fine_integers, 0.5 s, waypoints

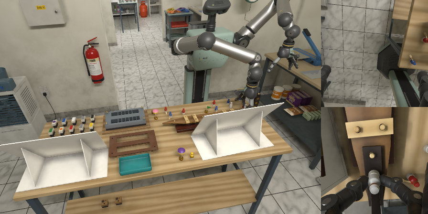R 531 77 95, -3 0 -100, -100 2 3, 12, tips 0 -16 144, 23 85 143, 0 13 147, -23 87 141. L 418 344 266, 0 0 -100, 0 -100 0, 126, tips 0 76 145, 23 -102 129, 0 -74 147, -23 -102 129. Base. Camera 1442 -634 850, -80 15 -58, 20 98 -3
53061,7663,9544,21879,-22320,-316,1171,0,-1605,14445,2303,8463,14275,0,1336,14651,-2303,8686,14144,41771,34364,26571,31398,4,-27,12610,0,7553,14500,2303,-10241,12923,0,-7410,14652,-2303,-10241,12923,0,0,0

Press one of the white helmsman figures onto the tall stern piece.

53036,7684,9353,21872,-22323,-312,0,0,-80,13794,2303,8897,13973,0,-997,13506,-2303,8898,13997,41778,34376,26560,31411,3,-31,12610,0,7574,14486,2303,-10307,12872,0,-7410,14652,-2303,-10307,12872,1,-7,-1
